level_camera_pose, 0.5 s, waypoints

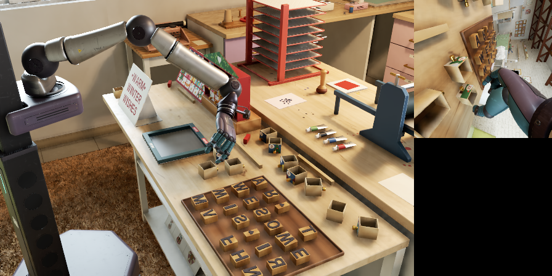R 0 717 1174, -60 74 -29, 44 0 -90, 38, tips 15 11 125, 15 83 125, 6 44 74, -10 40 66, -21 39 59. Base. Camera 788, -1 49 87, 100 3 0
R500679544440574471544500410038t500500500i500500500m500500500r500500500l500500500 B500500500

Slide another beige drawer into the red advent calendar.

R499690544440574470545499410038l501499499
